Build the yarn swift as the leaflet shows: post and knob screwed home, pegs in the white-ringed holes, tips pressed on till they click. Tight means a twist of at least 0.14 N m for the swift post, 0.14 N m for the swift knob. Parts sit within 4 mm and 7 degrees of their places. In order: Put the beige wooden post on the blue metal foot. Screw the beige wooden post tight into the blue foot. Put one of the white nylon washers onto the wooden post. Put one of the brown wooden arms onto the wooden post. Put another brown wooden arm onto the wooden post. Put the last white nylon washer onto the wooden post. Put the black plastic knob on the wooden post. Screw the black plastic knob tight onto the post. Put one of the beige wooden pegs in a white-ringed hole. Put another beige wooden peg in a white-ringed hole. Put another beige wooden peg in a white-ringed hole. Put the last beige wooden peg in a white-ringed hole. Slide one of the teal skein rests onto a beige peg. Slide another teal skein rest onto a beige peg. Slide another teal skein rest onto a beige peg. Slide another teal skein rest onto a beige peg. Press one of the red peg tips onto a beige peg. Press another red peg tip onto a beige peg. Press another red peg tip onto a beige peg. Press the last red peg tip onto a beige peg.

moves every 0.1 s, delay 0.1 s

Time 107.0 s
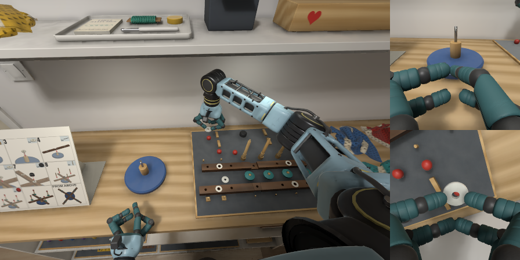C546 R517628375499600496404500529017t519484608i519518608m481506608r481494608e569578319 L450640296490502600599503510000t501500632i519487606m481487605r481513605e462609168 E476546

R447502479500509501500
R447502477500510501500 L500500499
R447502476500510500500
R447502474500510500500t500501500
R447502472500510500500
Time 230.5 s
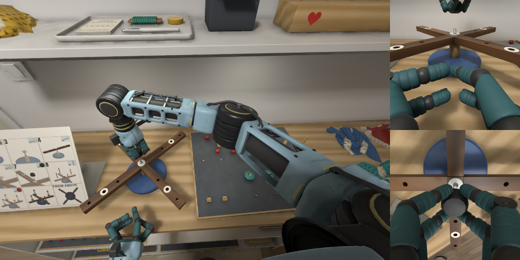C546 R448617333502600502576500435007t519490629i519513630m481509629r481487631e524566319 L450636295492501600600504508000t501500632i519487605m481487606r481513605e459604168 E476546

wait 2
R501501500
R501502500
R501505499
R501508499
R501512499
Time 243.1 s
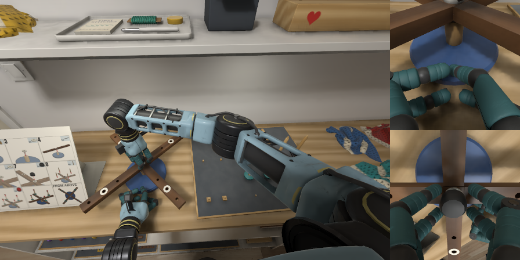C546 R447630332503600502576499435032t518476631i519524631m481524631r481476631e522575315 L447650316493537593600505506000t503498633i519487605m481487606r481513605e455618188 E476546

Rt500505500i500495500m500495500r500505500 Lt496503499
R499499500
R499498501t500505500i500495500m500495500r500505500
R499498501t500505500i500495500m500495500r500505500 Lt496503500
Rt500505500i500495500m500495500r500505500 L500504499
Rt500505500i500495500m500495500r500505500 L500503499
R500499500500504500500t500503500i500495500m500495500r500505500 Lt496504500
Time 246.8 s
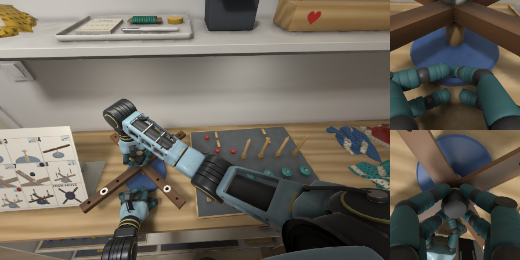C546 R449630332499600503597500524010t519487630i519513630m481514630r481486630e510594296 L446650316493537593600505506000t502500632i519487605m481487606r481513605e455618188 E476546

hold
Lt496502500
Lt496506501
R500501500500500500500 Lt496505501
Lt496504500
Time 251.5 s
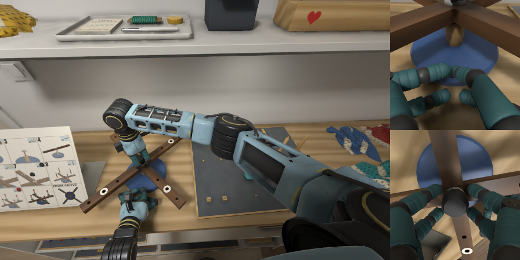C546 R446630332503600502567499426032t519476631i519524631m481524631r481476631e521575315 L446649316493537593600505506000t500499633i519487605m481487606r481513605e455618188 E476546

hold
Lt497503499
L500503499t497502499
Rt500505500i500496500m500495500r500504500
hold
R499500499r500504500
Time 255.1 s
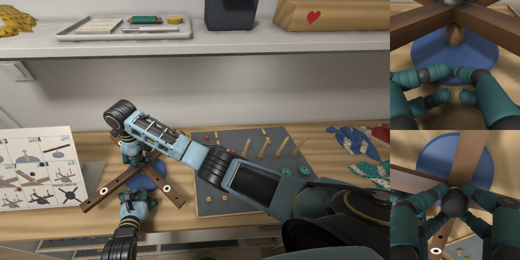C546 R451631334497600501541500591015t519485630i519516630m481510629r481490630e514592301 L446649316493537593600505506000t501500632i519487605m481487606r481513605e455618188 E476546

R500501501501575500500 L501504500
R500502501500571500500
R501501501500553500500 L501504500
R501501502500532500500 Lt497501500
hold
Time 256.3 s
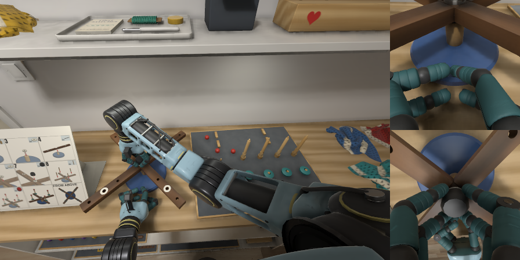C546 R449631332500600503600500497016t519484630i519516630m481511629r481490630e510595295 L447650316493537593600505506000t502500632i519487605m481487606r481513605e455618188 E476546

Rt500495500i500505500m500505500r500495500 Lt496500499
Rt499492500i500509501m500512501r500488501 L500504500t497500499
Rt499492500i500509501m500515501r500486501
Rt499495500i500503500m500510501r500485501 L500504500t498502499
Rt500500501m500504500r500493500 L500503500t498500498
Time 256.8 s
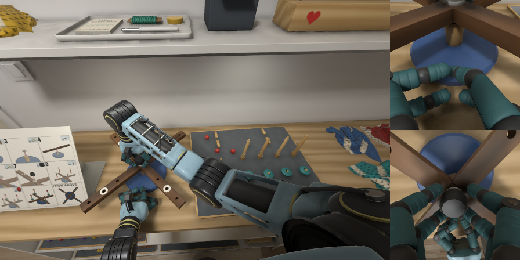C546 R449631332501600503600500497032t519476631i519524631m481520630r481480630e510595295 L447649316493537593600505506000t501499633i519487605m481487606r481513605e455618188 E476546

R500498501i500498500r500499500 Lt498501499
R501497503501496500500t500502500m500499500r500503500 Lt497503499
R502497503501478500500e507495512 Lt497501499
R501498502501456500500e513492520 L500503500
R502499501500439500500e517490524
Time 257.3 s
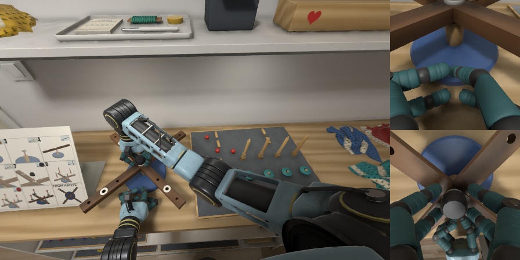C546 R449630332500600504600500502032t519476631i519524631m481524630r481475631e510594295 L447649316493537593600505506000t501500632i519487605m481487606r481513605e455618188 E476546

R502499501500430500500 L501503500499500500500
R502500500499426500500
R501500500499425500500 L500504500
R500500500499425500500
R500500500500425500500
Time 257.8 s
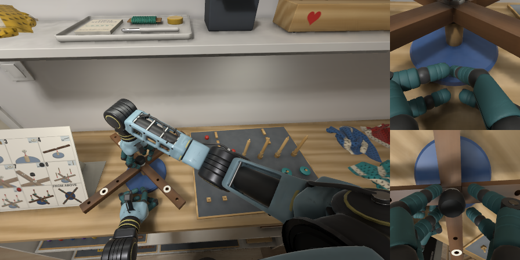C546 R454630338498600503561499580031t519476631i519524631m481524631r481476631e519590307 L450649319491537592600505508000t501499632i519487605m481487606r481513605e461617191 E476546

R500500500500425500500 Lt498501499
R500500500499425500500e508490513
R501500500499425500500
R501500500499425500500 Lt497501499
R500499500499425500500
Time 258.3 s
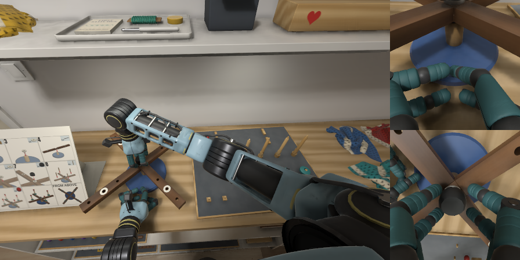C546 R451630337496600500477499597031t519476631i519524631m481524631r481476631e518587307 L447649316493537593600505506000t501500632i519487605m481487606r481513605e455618188 E476546

R500500499500425500500
R500500499500425500500
R501500499500425500500
R501499500500425500500
R500500500499425500500
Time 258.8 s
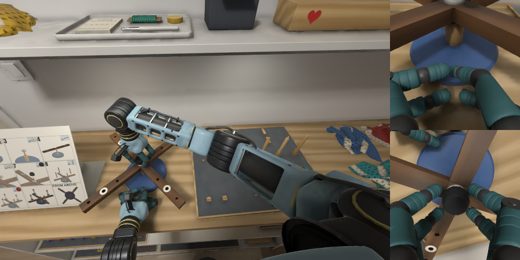C546 R448630338498600497403499524031t519476631i519524631m481524631r481476631e520583311 L447649316493537593600505506000t501500632i519487605m481487606r481513605e455618188 E476546

R500500500500425500500
R500500500500425500500e502487506 Lt497501500
R500499500500424500500
R500499500500424500500
R500500499500425500500
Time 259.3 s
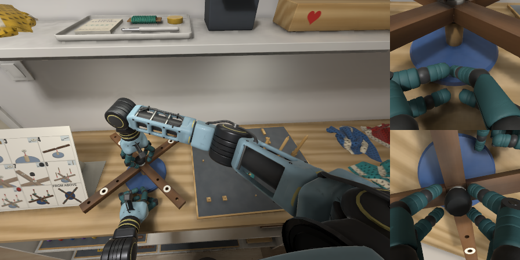C546 R446630337502600497427499431031t519476631i519524631m481524631r481476631e521580313 L447649316493537593600505506000t501499632i519487605m481487606r481513605e455618188 E476546

R500500499500425500500
R501500500500425500500
R500499500500425500500 L500503500
R500499500500425500500 Lt498502500
R500500499500428500500
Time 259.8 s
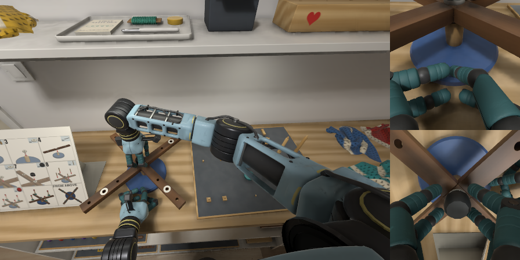C546 R449630337504600500511499401031t519476631i519524631m481524631r481476631e525576319 L450649319491537592600505508000t501499632i519487605m481487606r481513605e461617191 E476546

R501500499500447500500
R501499500500468500500 Lt498503500
hold
R500500500
Lt498502499
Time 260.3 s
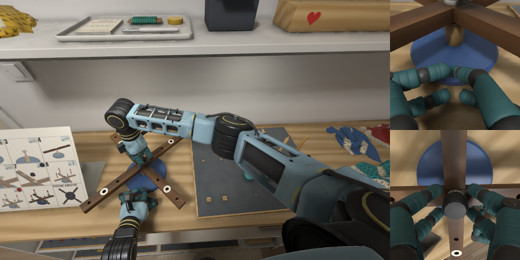C546 R450630336503600502576499435031t519476631i519524631m481524631r481476631e525574320 L450649319491537592600505508000t501500633i519487605m481487606r481513605e461617191 E476546

R500500499
R500500499t500504500i500495500m500496500r500504500
R499500498
R499501497t500504500r500504500 L500504500t498501499
R499501497t500504500i500495500m500496500r500504500
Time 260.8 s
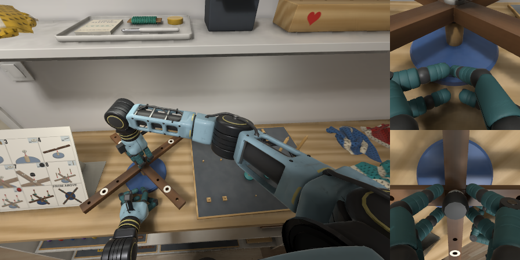C546 R450630336503600502577499436026t519479631i519521631m481521631r481478631e525574319 L450649319491537592600505508000t501500632i519487605m481487606r481513605e461617191 E476546

Rt500504500i500495500r500504500 Lt497500499
Rt500504500m500496500r500504500
R500500499500504500500t500504500i500495500m500496500r500499500
R500500499500523500500t500504500i500495500
R500500499500544500500t500501500i500499500m500499500r500501500
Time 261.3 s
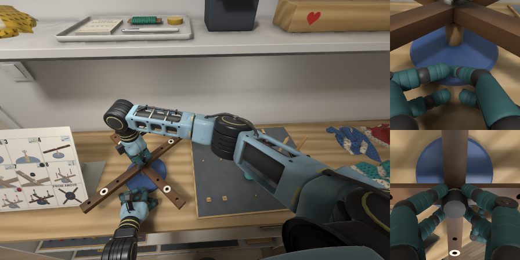C546 R450630335503600502577499436016t519484631i519516631m481518631r481482631e525575319 L450649319491537592600505508000t501500632i519487605m481487606r481513605e461617191 E476546

R500501500500561500500t500504498i500494497m500494498r500508498 Lt497500500
R499501500500570500500t500508496i500488494m500488495r500514495
R500502500500573500500t500511495i500483492m500483493r500519493 Lt497501500
R500502500500575500500r500517493 L500504500
R500502500500575500500 Lt498503500
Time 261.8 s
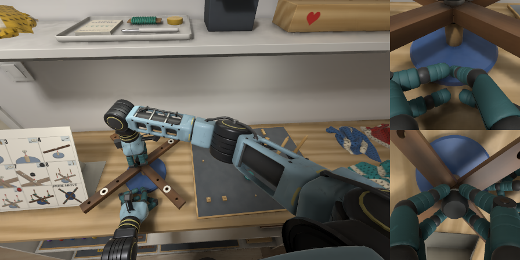C546 R448630336504600500524499403010t519486630i519512630m481516630r481484630e524577318 L450649319491537592600505508000t501499632i519487605m481487606r481513605e461617191 E476546

R500502500500575499500
R500502500500575499500 L500503500
R500502500500576499500
R500502500500576500500 L500504500
R500502501500576500500
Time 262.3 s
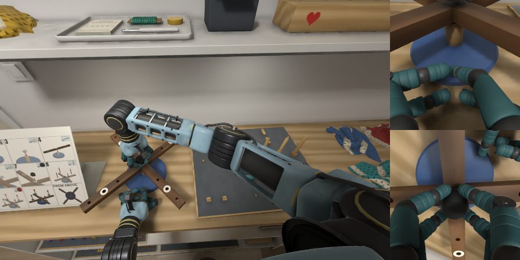C546 R448631339502600497432499427008t519488629i519512630m481515630r481485630e523581316 L450649319491537592600505508000t501500633i519487605m481487606r481513605e461617192 E476546

R500501501500575500500
R501502501500575500500
R501502501500575500500
R501501501500576500500
R501501501500576500500
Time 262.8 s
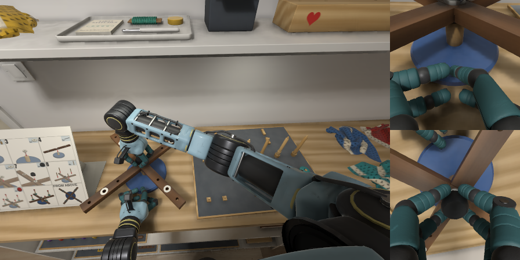C546 R450631341498600497404499527008t519488629i519512630m481515630r481485630e522585313 L450649319491537592600505508000t501500633i519487605m481487606r481513605e461617192 E476546

R501502500500576500500 Lt498502499
R502502500500575500500
R502502500500575500500
R502501500500575500500 L501503500
R502501500500576500500 Lt498501499
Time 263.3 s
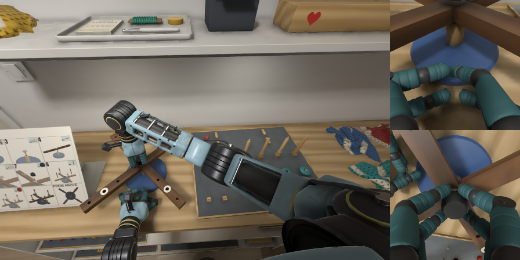C546 R453631339496600500471499596007t519488629i519512630m481515630r481485630e520589309 L450649319491537592600505508000t501501632i519487605m481487606r481513605e461617191 E476546

R501502500500576500500 Lt498500499
R501501499500576500500 L501503500
R501501499500575500500 Lt498500499
R501502499500575500500 Lt498500499
R501501499500575500500 L500504500t498499499
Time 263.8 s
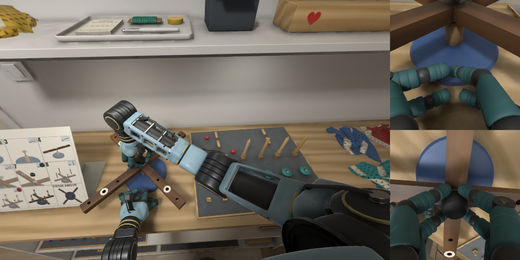C546 R453631337497600503558500582007t519488629i519511630m481515630r481485630e516592303 L450649319491537592600505508000t502500632i519487605m481487606r481513605e461617191 E476546

R501501499500572499500
R501501499500553499500
Lt497499499
R500501499501514500500
Lt497500500
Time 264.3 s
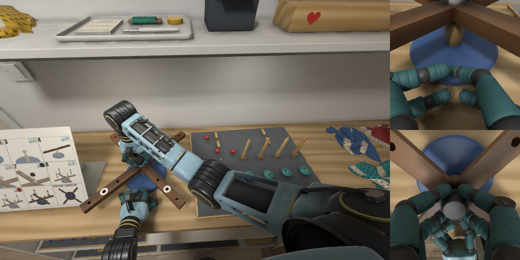C546 R452631335500600503600499503007t519488629i519511630m481515630r481485630e513594298 L450649319491537592600505508000t502499632i519487605m481487606r481513605e461617191 E476546

Lt497501500
R500501499500500500500
R500500500500500500500i500487494r500515494 L500504500
Rt499503499i500493497m500491497r500510497 Lt498503500
Rt499494501i500504500m500501500r500499500 L500503500
Rt499488502i500512501m500509501r500492501
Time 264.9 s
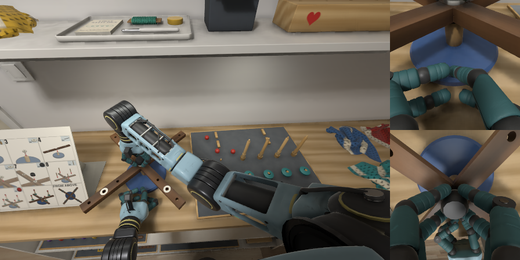C546 R452631335501600504600500498008t519487629i519512630m481515630r481484630e512594298 L450649319491537592600505508000t501499632i519487605m481487606r481513605e461617191 E476546

Rt500488502i500513502m500510501r500491501 Lt498502500
Rt500491501i500513501m500510501r500491501
Rt500497500i500507500m500505500r500495500
Ri500502500m500501500r500499500
hold
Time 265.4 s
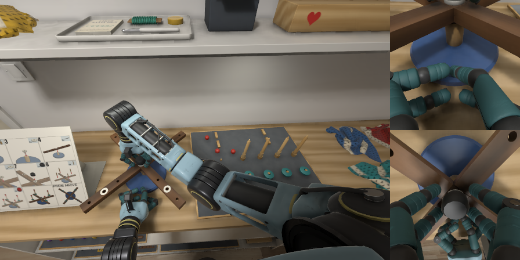C546 R452631335501600504600500498034t518475631i519526631m481525631r481475631e512594298 L450649319491537592600505508000t501500633i519487605m481487606r481513605e461617191 E476546

R499499499 Lt498502500
R498498499500496500500i500499500e502496506
R498498499500477500500e509493516
R499498500500456500500e516490526 Lt498503500
R501499499499438500500
R502500499499430500500 L501504500
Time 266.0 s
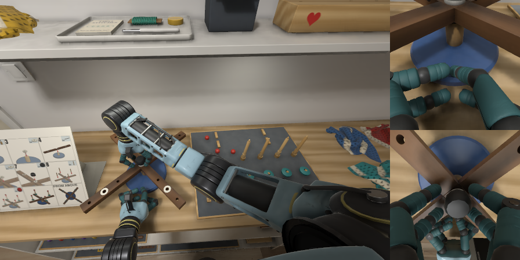C546 R451630335500600505599499516033t518475631i519525631m481525631r481476631e514593301 L450649319491537592600505508000t501500633i519487605m481487606r481513605e461617191 E476546

R502500499499426500500e512491518 Lt498502499
R501500500499425500500
R501500500499425500500 Lt498502499
R501500500499425500500
R501500500500425500500 Lt498501499
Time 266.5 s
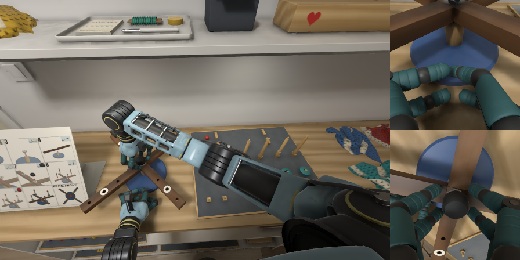C546 R453630337497600502544499590033t518475631i519525631m481525631r481476631e519589308 L450649319491537592600505508000t502500632i519487605m481487606r481513605e461617191 E476546

R501500500500425500500
R500500500500425500500
R500500500499425500500 Lt498501500
R500499500499425500500 L500504499
R500499499500425500500e505488510
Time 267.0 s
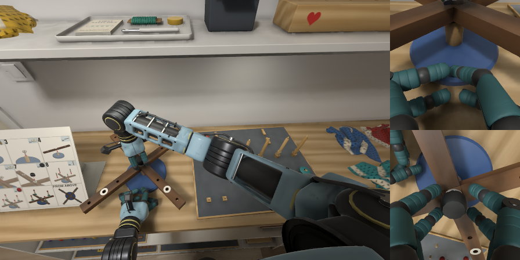C546 R452630340497600499448499585033t518475631i519525631m481525631r481476631e521586312 L450649319491537592600505508000t502500632i519487605m481487606r481513605e461617191 E476546

R501500500500425500500 Lt497501500
R501500500500425500500 Lt497500500
R501500500499425500500
R501500500499425500500 Lt497502500
R500499500500424500500 L500504500
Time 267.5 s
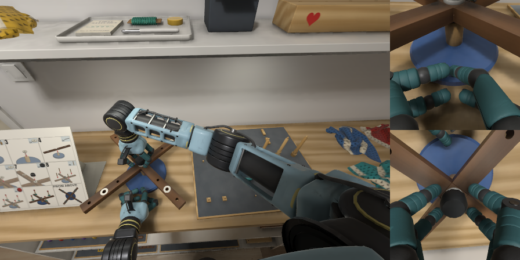C546 R449631340499600497400499492033t518475631i519525631m481525631r481476631e523582315 L450649319491537592600505508000t501499632i519487605m481487606r481513605e461617191 E476546

R500499500500424500500
R500500500500425500500
R500500500500425500500 L500503500
R500500500500425500500
R500500500500425500500
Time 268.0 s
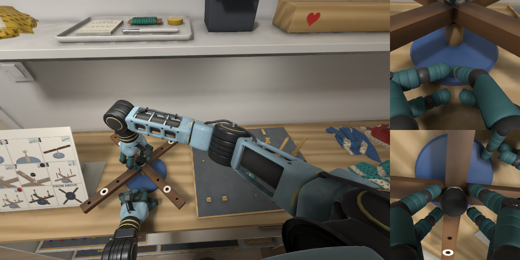C546 R447631339502600497444499417033t518475631i519525631m481525631r481476631e523579317 L450649319491537592600505508000t501499632i519487605m481487606r481513605e461617191 E476546

R500500499500425500500
R500500499500425500500
R500499499500425500500e502490505
R500499499500428500500
R501499500500447500500 Lt498502499
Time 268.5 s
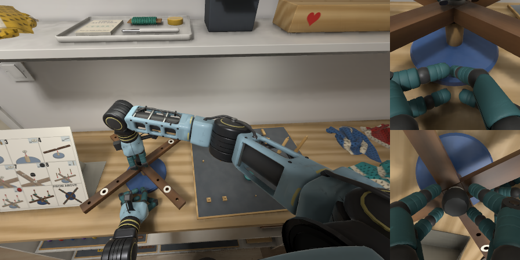C546 R448631335504600501548499412033t518475631i519525631m481525631r481476631e524576318 L450649319491537592600505508000t501500633i519487605m481487606r481513605e461617191 E476546

R501499500500468500500
hold
hold
R500500500 Lt498501499
Lt497500499
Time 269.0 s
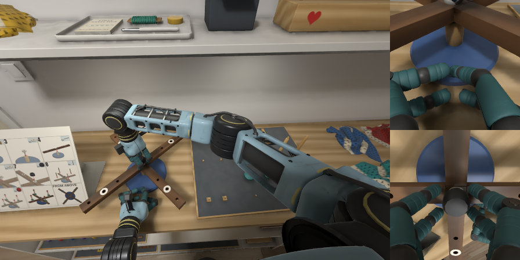C546 R446631332503600502576499435033t518475631i519525631m481525631r481476631e521574315 L447650316493537592600505506000t501500632i519487605m481487606r481513605e455618188 E476546

L501504500
hold
hold
Lt497501500
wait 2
R500501500
L500504500t498502500
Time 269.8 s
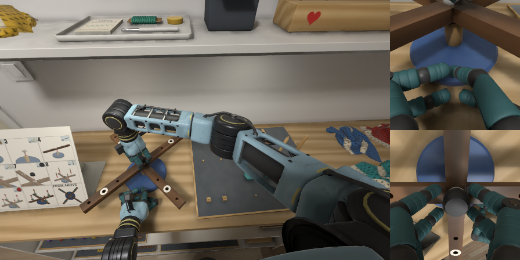C546 R446631332503600502576499435033t518475631i519525631m481525631r481476631e520574315 L447650316493537593600505506000t501499632i519487605m481487606r481513605e455618188 E476546

hold
L500503500t498503500
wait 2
Rt500505500i500495500m500495500r500505500
R502499500
R503498500t500505500i500495500m500495500r500505500 L500503500
Rt500505500i500495500m500495500r500505500
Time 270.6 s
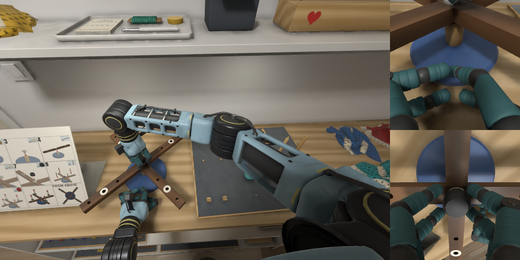C546 R446631332503600502576499435027t518479631i519522631m481522631r481479631e521574315 L447650316493537593600505506000t501499632i519487605m481487606r481513605e456618188 E476546

Rt500505500i500495500m500495500r500505500
Rt500505500i500495500m500495500r500505500
R501500500500504500500t500505500i500495500m500499500r500505500
R501500500500522500500t500501500i500499500m500499500r500501500
R501501500500544500500t500504498i500493497m500492497r500508497
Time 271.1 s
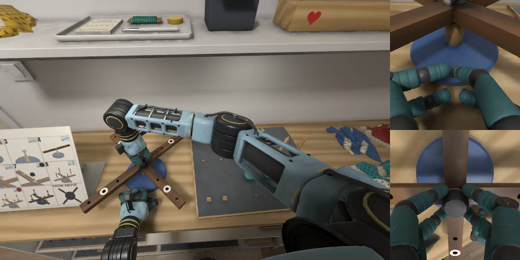C546 R447631332503600502575499434016t518485631i519517631m481517631r481483632e521574315 L447650316493537593600505506000t501500632i519487605m481487606r481513605e455618188 E476546

R500501500500561500500t500508496i500486494m500485494r500514494
R500502499500570500500t500511495i500482492m500481492r500518492
R500502500500574500500i500484493
R500502500500575500500
R500502500500575500500
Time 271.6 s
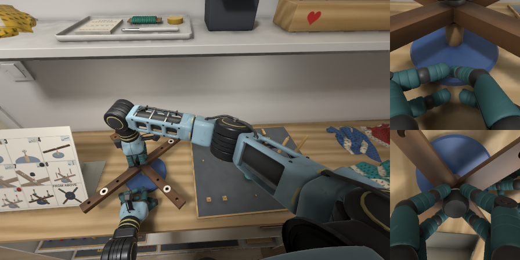C546 R445631333503600500513499401010t519487630i519514630m481515630r481486630e521577314 L447650316493537593600505506000t501500632i519487605m481487606r481513605e455618188 E476546

R500502500500575500500 L500504500
R500502500500575500500
R500502500500576500500
R500502500500576500500
R500502500500576500500
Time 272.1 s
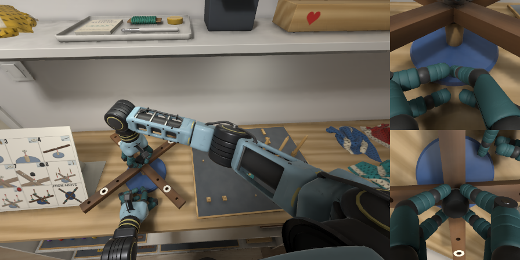C546 R448630339501600497425499434010t519487630i519514630m481515630r481486630e524580317 L450649319491537592600505508000t501500632i519487605m481487606r481513605e461617192 E476546

R500501500500575500500
R500501501500575500500
R500502501500575500500
R500502501500575500500 Lt498502499
R500502501500576500500
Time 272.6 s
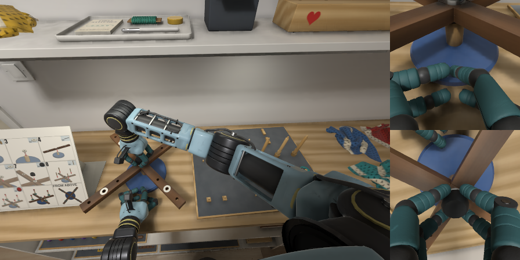C546 R447631338498600497404499529010t519487630i519514630m481514630r481486630e519585310 L446650316493537593600505506000t501500632i519487605m481487606r481513605e455618188 E476546

R501501501500576500500
R501501501500576500500 Lt498501499
R501502500500576500500 Lt498502500
R501502500500576500500
R501500500500493500500 Lt497502500
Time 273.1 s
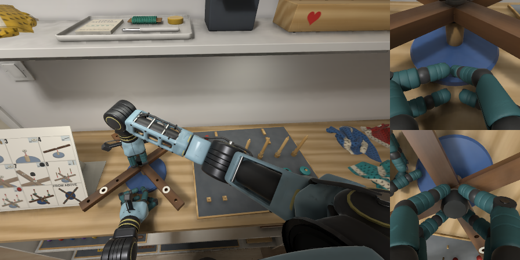C546 R450631337497600499473500596008t519487630i519511629m481514630r481487630e517589305 L447650316493537593600505506000t502501632i519487605m481487606r481513605e455618188 E476546

hold
Lt497502500
hold
Lt497501500
hold
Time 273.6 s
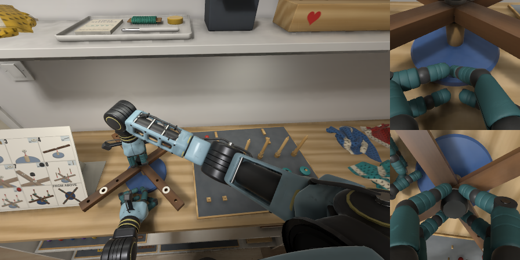C546 R450631336497600499469500595007t520489629i519512629m481512630r481487630e517589305 L446650316493537593600505506000t501499632i519487605m481487606r481513605e455618188 E476546

R500499500500500500500 Lt497502500
R500499500500502500500
R500499500500503500500 Lt498503500
R500499500500503500500
Lt498504500
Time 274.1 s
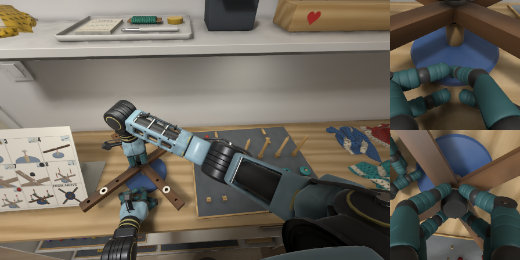C546 R450631337497600499469500595007t520489629i519512629m481512630r481487630e517589305 L446650316493537593600505506000t501498632i519487605m481487606r481513605e455618188 E476546

hold
hold
R500499500500501500500
R500499500500502500500 Lt497503501
R500499500501503500500
R500500500501504501500
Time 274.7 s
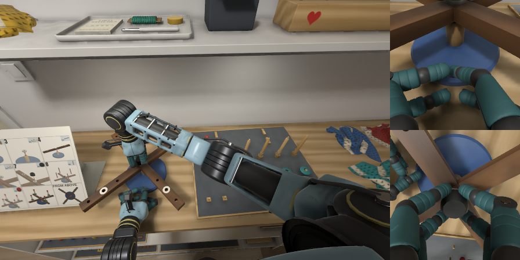C546 R450631336497600499471500596007t520488629i519512629m481512630r481487630e516589305 L446650316493537593600505506000t501499632i519487605m481487606r481513605e455618188 E476546

hold
Lt498505501
R500500500500501500500
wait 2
Lt498506501
Rt499506498i500491497m500490496r500511496
